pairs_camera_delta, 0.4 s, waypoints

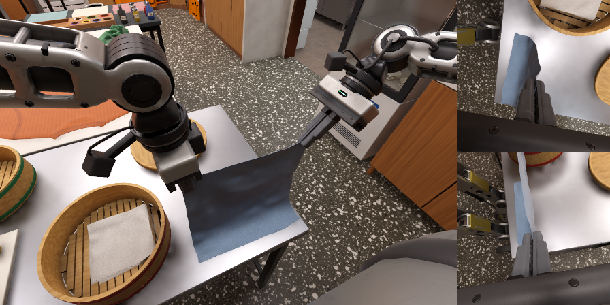R 160 -26 454, -58 71 38, -43 -67 60, 2. L -73 54 380, 8 64 77, -43 -67 60, 2. Base. Head -24 48. Camera 1322, 0 -67 -74

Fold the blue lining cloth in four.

R: position x=+0 y=+0 z=+0 grip=-2 | L: position x=+0 y=+0 z=+2 grip=-2 | base forward=+0 left=+0 turn_left=+0.0
